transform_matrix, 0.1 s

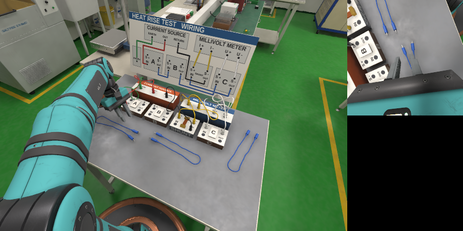R 492 135 907, -16 -36 -92, -91 42 0, 26. Camera 67 -167 1484, 64 13 -76, 21 -98 2
matrix: -0.385 -0.908 -0.165 0.492 -0.834 0.419 -0.360 0.135 0.396 -0.001 -0.918 0.907; gripper: 0.026

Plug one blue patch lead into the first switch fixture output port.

matrix: -0.230 -0.967 -0.108 0.493 -0.878 0.254 -0.406 0.133 0.420 0.001 -0.907 0.867
